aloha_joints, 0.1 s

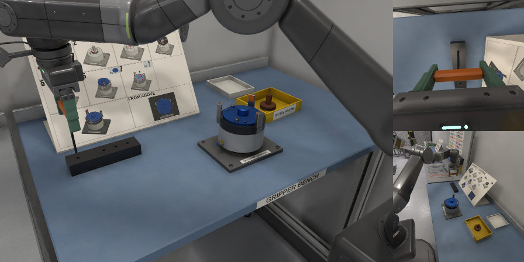R joints -46 64 26 -1 91 -44, 608 477 136, 0 -2 -100, 100 1 0, 79. Torso joints 438. Base. Camera -38 579 459, 72 -48 -51, -55 -84 1
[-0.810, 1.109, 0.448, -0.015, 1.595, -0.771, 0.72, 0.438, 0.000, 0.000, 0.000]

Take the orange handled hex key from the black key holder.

[-0.808, 1.095, 0.463, -0.015, 1.593, -0.794, 0.63, 0.439, 0.000, 0.000, 0.000]
